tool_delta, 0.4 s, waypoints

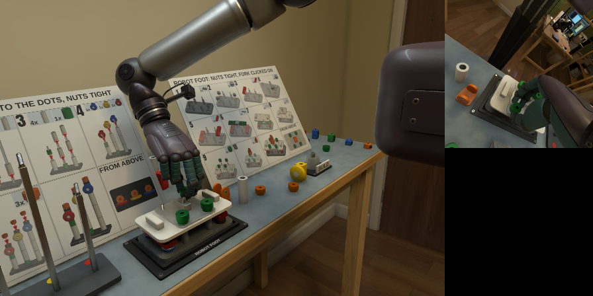R -86 252 522, 0 100 0, 66 0 -76, 13, tips 15 32 124, 24 61 125, 5 60 125, -10 43 56, -22 42 51. Base. Camera 329, -2 31 95, 100 6 0

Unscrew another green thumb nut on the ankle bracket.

R500500495500500525504t500496500i500503500m500503500r500500500l501499500 B500500499
